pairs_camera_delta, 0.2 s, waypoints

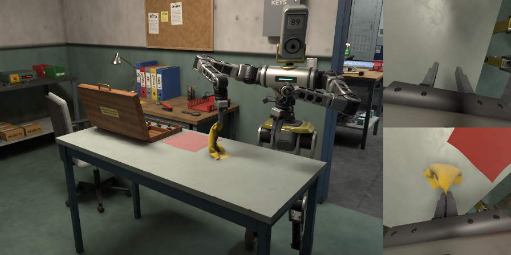R 151 -30 1757, 1 95 30, -17 -30 94, 2. L 401 18 1598, -13 90 41, 68 -21 70, 40. Base. Camera 680, -1 -95 -30

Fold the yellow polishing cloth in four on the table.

R: position x=-17 y=+13 z=+15 rotation rx=-0.1 ry=+0.0 rz=+0.1 grip=-1 | L: position x=-14 y=-1 z=+13 rotation rx=-1.9 ry=+2.6 rz=-1.6 | base forward=+0 left=+0 turn_left=+0.0
